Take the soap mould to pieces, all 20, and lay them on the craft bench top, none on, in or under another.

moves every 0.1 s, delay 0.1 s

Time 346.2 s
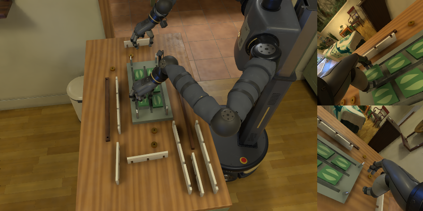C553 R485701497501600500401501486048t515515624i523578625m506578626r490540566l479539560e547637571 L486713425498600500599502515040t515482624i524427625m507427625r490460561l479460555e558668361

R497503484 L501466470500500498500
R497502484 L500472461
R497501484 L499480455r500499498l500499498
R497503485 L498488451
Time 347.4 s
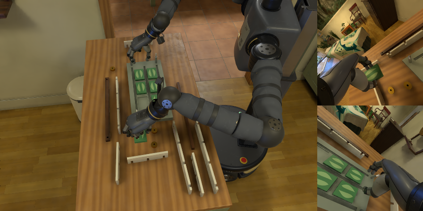C553 R482706477501600500401501486048t515515624i523578625m506578626r490540566l479539560e541641552 L486698371500600500599500513040t515482624i524427625m506427625r490458556l478459551e587663349

R497508487 L499520457
R498509488 L500526461
R499510491 L501530465
R500510494e497512495 L501530475
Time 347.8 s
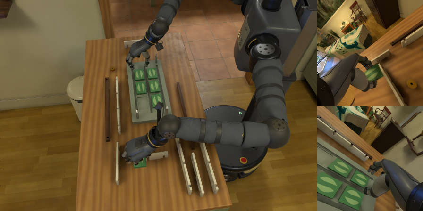C553 R480710471501600500401501486048t515515624i523578625m506578626r490540566l479539560e539644546 L486708348501600500599499513040t515482624i524427625m506427625r490458556l478459551e590663348

R499508498e497513499 L500527486499500501500
R500505500e498508499 L500516495
hold
hold
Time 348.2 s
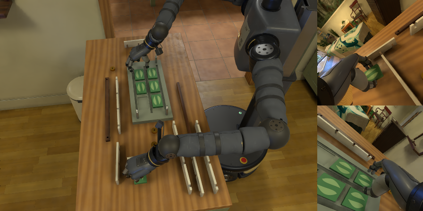C553 R480714469501600500401501486048t515515624i523578625m506578626r490540566l479539560e538648545 L486719340500600500599500513040t515482624i524427625m506427625r490458556l478459551e590663348

hold
R499511500500500501500 L500510500
R499521500500500502500e497516499 L500519500
R500519500e497519501 L500517500t501477495i498512498r500499500
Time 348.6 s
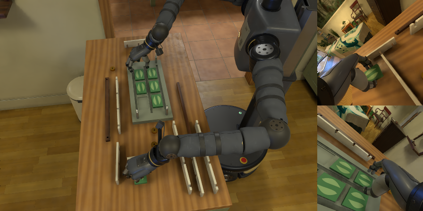C553 R480716469500600500401500486048t515515624i523578625m506578626r490540566l479539560e538649545 L487720340500600499599500513040t515482624i524427625m506427625r490458556l478459551e590663348

R500511500500500501500e499513503 L500511500
Re500506502
hold
R500503500
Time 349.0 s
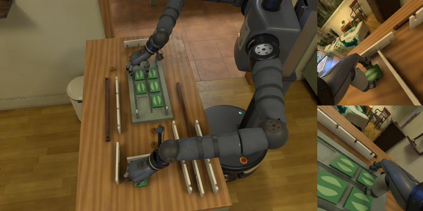C553 R480721469498600500401498486047t515516624i523578625m506578626r490540566l479539560e537655545 L487726340500600499599500513040t514482624i523427625m506427625r490457556l478459551e589664348

hold
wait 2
Rt500506500i500492500m500494499 L499500500t500488498i500506499m500506498
Ri500490500 Lt500501500i500501500m500501500
Ri500495500m500495500 L499498500t500501500i500498500m500499500
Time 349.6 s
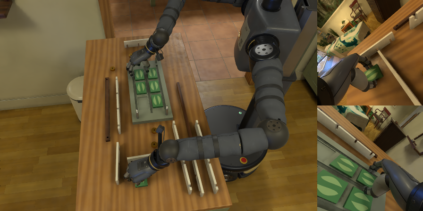C553 R480721469499600500401499486046t515516624i523577625m506577626r490540566l479539560e537655545 L487726340500600499599500513040t514482624i523427625m506427625r490457556l478459551e589664348

Rt500501500i500499500m500499500 L500496501t500502500i500497500m500497500
Rt501511498i499496499m500497499r500500499l500500499 L501489502t500502500i500496500m500496500
Rt502519496i499491498m500492498r500500497l501500497 L501481504
R501499501t502524494i499487497m500489497 L502477513t501500500i500498500m500498500r500502502l500501502
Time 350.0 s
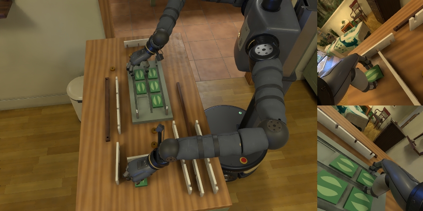C553 R480721469498600500401498486042t515518624i524575626m506575625r490540566l479539559e537655545 L486723341500600499599500513046t514485624i524424625m506424625r490457556l478459551e590664348

R501495501t502523495r500500497l501501497 L504477525r500501504l501502505
R501487501m500488497r500500497l501501497 L507480537i500499500m500499500l500501504
R501479503i499487497 L510484544r500501506
R501476507m499489497r500500497l500500498 L509487546t500499500l500500502
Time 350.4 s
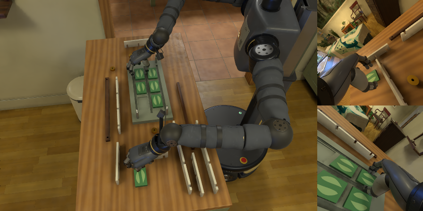C553 R480718469498600500401498486040t515519624i524574625m507574625r490540562l479540555e538654546 L488714351500600499599501513048t515486624i524422625m506422625r490459560l478460555e592663347

R501476512500500499500 L507490546501500499500r500501505
R501480520r500501497l500500498 L506492547r500500502
R501484529500500498500 L506492548r500500502l501500502
R503491534 L508493549
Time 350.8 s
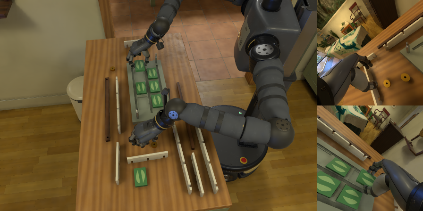C553 R481708474499600500401499486040t515519624i524574625m506574625r490541559l479540553e539648551 L492709371500600500599500514048t515485624i524422625m506422625r490460565l478460557e592662348

R504498535r500501498l500501499 L509496550
R505504534 L508498549l500500501
R504506533 L508500547
R504510533500501500500r499501499l500501499 L508503547
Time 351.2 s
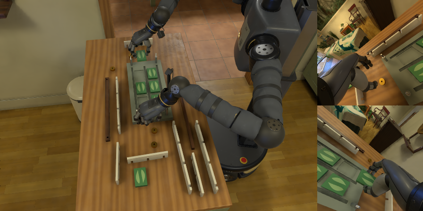C553 R482707489500600500401500486040t515519624i524574625m506574625r490542557l479541552e542647565 L495707393500600500599500514048t515485624i524422625m506422625r490460566l479460558e585664349

R505513533 L509504548500499500500l500501501e470505509
R505516531 L509505549e467504512
R504517529 L509507547
R504517524 L507513537
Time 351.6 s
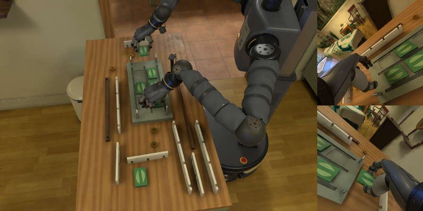C553 R484712504500600500401500487040t515519624i524574625m506574625r490543556l478542551e547649578 L499708415500600500599500515048t515485624i524422625m506422625r490460566l478461559e572667353

R503514516 L505516526
R502508508 L503511514
hold
hold
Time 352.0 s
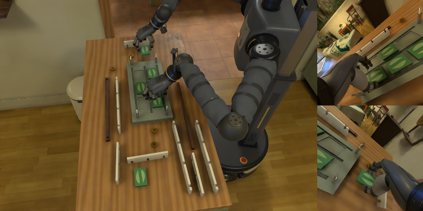C553 R485718512500600500401500487040t515519624i524574625m506574625r490543556l478542551e550652584 L501714427500600500599500515048t515485624i524422625m506422625r490460566l478461560e563670358

hold
R500509499 L502511500
R500517499 L503521501500500501500
R500517499 L503520501500500502500
